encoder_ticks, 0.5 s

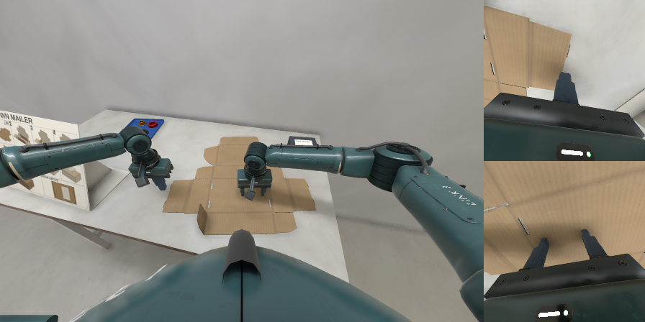R joints 73 20 -96 90 69 -77 73, 457 -41 15, 9 0 -100, -2 100 0, 64. L joints 81 56 -98 100 82 -76 46, 454 284 58, 0 0 -100, -2 100 0, 0. Torso joints 400. Base. Head 0 45. Camera 108 0 530, 71 0 -70, 0 -100 0
2880,2274,956,3073,2835,1171,2875,64,2965,2686,937,3184,2979,1186,2572,0,400,0,0,2048,2048,2559

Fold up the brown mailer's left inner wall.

2867,2272,948,3061,2824,1188,2872,65,2926,2680,906,3140,2959,1249,2546,0,399,0,0,2048,2047,2559
